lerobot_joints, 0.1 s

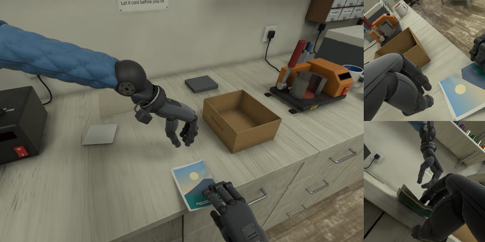R joints 4 22 -46 126 -6 -15 18, 393 47 8, 55 60 -58, 39 42 82, 42, tips 17 18 124, 26 76 125, 6 76 125, -15 77 121. L joints -50 129 50 119 92 -32 22, 489 165 90, -6 -5 -100, -70 71 0, 9, tips 17 -34 123, 25 -59 125, 6 -60 124, -14 -60 121. Torso joints 302. Camera 157 32 455, 72 29 -63, 37 -93 0
{"right_j1.pos": 3.9, "right_j2.pos": 22.2, "right_j3.pos": -45.8, "right_j4.pos": 125.8, "right_j5.pos": -5.9, "right_j6.pos": -15.4, "right_j7.pos": 18.0, "right_grip.pos": 44, "right_thumb_x.pos": 16.9, "right_thumb_y.pos": 17.7, "right_thumb_z.pos": 123.9, "right_index_x.pos": 26.2, "right_index_y.pos": 76.4, "right_index_z.pos": 124.7, "right_middle_x.pos": 5.6, "right_middle_y.pos": 76.2, "right_middle_z.pos": 124.6, "right_ring_x.pos": -15.2, "right_ring_y.pos": 76.7, "right_ring_z.pos": 121.3, "left_j1.pos": -50.4, "left_j2.pos": 129.0, "left_j3.pos": 50.1, "left_j4.pos": 119.1, "left_j5.pos": 91.8, "left_j6.pos": -32.2, "left_j7.pos": 21.7, "left_grip.pos": 9, "left_thumb_x.pos": 16.9, "left_thumb_y.pos": -34.4, "left_thumb_z.pos": 123.4, "left_index_x.pos": 24.6, "left_index_y.pos": -59.3, "left_index_z.pos": 124.7, "left_middle_x.pos": 5.6, "left_middle_y.pos": -59.8, "left_middle_z.pos": 124.4, "left_ring_x.pos": -13.7, "left_ring_y.pos": -59.5, "left_ring_z.pos": 121.4, "t1.pos": 302.3}

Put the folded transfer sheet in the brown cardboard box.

{"right_j1.pos": 4.6, "right_j2.pos": 21.7, "right_j3.pos": -46.0, "right_j4.pos": 125.8, "right_j5.pos": -5.7, "right_j6.pos": -16.2, "right_j7.pos": 18.0, "right_grip.pos": 34, "right_thumb_x.pos": 16.9, "right_thumb_y.pos": 22.6, "right_thumb_z.pos": 123.8, "right_index_x.pos": 26.2, "right_index_y.pos": 71.5, "right_index_z.pos": 124.7, "right_middle_x.pos": 5.6, "right_middle_y.pos": 71.1, "right_middle_z.pos": 124.7, "right_ring_x.pos": -15.2, "right_ring_y.pos": 71.2, "right_ring_z.pos": 121.3, "left_j1.pos": -49.7, "left_j2.pos": 122.6, "left_j3.pos": 49.5, "left_j4.pos": 117.6, "left_j5.pos": 98.2, "left_j6.pos": -34.4, "left_j7.pos": 8.5, "left_grip.pos": 36, "left_thumb_x.pos": 16.9, "left_thumb_y.pos": -18.6, "left_thumb_z.pos": 123.4, "left_index_x.pos": 26.1, "left_index_y.pos": -75.1, "left_index_z.pos": 124.8, "left_middle_x.pos": 5.6, "left_middle_y.pos": -74.1, "left_middle_z.pos": 124.4, "left_ring_x.pos": -14.7, "left_ring_y.pos": -72.8, "left_ring_z.pos": 120.8, "t1.pos": 302.3}
